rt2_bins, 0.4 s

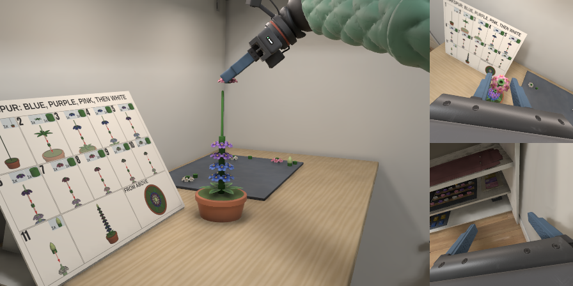R 454 -242 565, 84 0 -54, 0 -100 0, 110. L 878 395 1065, 71 29 -64, 39 -92 0, 40. Base. Camera 492 1173 1082, 46 -87 -18, -88 -47 1

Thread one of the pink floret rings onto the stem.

0 128 128 128 128 128 128 0 134 131 118 128 128 128 173 128 128 128
